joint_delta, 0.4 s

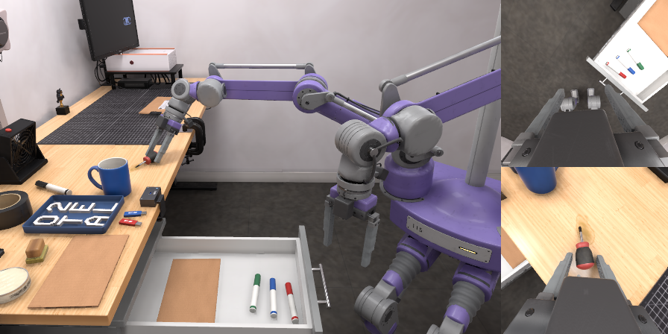R joints 59 59 86 41 65 -69, 457 -801 279, 57 -6 -82, -1 -100 7, 47. L joints -27 18 96 -5 79 27, 440 -58 304, 0 0 -100, 0 -100 0, 80. Torso joints 130. Camera 1007 260 801, -61 -65 -44, -73 69 -1

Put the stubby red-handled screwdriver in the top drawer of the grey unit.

R500504498500500501478 L500501500500500500500
